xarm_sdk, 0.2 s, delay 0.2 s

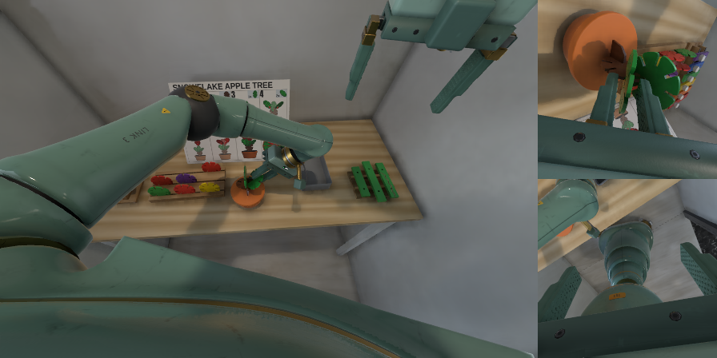R 400 -96 471, 0 0 -100, 0 -100 0, 110. L 426 129 135, -21 68 -71, -22 67 71, 22. Base. Camera 115 17 636, 52 14 -84, 25 -97 0
right.set_servo_cartesian([400.5, -95.5, 470.8, -180.0, -0.2, 0.0])
right.set_gripper_position(850)
left.set_servo_cartesian([426.4, 129.4, 134.9, 134.9, 0.2, -162.2])
left.set_gripper_position(166)
base.move(0.0, 0.0, 0.0)

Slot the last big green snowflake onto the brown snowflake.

right.set_servo_cartesian([400.6, -95.3, 470.7, -180.0, -0.2, 0.0])
left.set_servo_cartesian([431.7, 115.8, 173.9, 136.6, 2.5, -159.6])
